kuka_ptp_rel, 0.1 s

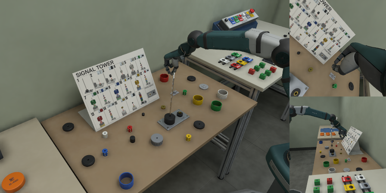R joints 58 29 77 37 0, 423 -552 213, 0 0 -100, 53 -85 0, 0, tips 16 36 122, 17 53 122, 6 44 72. Torso joints 480. Base. Camera 769 405 827, -17 -78 -61, -98 22 1

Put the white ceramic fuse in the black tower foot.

PTP_REL {A1 1.35, A2 1.61, A3 -0.07, A4 -1.77, A5 -0.03}
GRIP(10.7)
